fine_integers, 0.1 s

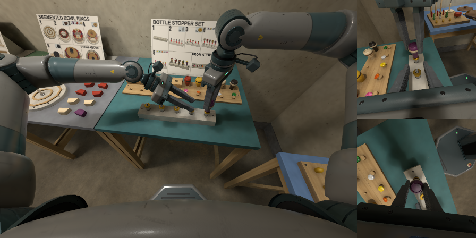R 479 -132 106, 0 0 -100, -77 64 0, 39. L 488 -57 93, -12 -84 -53, -99 13 0, 42. Base. Camera 128 0 471, 60 0 -80, 0 -100 0
47867,-13229,10642,-13367,28388,1,3936,48762,-5720,9272,14798,-16923,8178,4197,0,0,0

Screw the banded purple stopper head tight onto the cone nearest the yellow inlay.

47872,-13242,10078,-2996,31323,37,2935,48824,-5730,9230,14797,-16912,8179,4197,-14,-1,1
